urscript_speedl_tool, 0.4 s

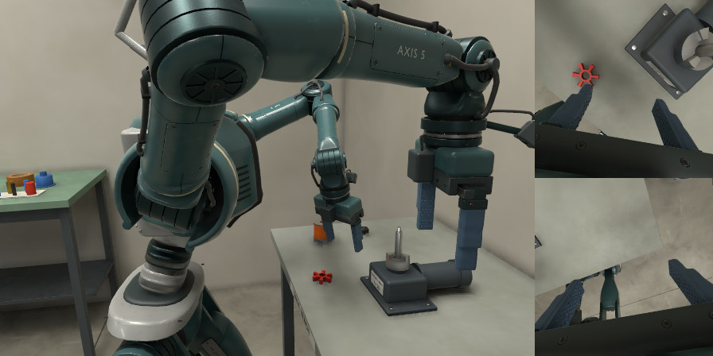R 216 200 452, 0 100 0, -2 0 -100, 110. L 174 385 868, 19 97 14, 62 -1 -78, 78. Base. Camera 523, -1 25 97, 100 3 0

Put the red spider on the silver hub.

speedl(in_tool([0.000, 0.000, 0.000, 0.00, 0.00, 0.00]), a=5) # right
rq_move(0) # right
speedl(in_tool([-0.015, -0.136, 0.096, 0.03, -0.43, -0.20]), a=5) # left
rq_move(75) # left
set_base([0.000, 0.000, 0.000])
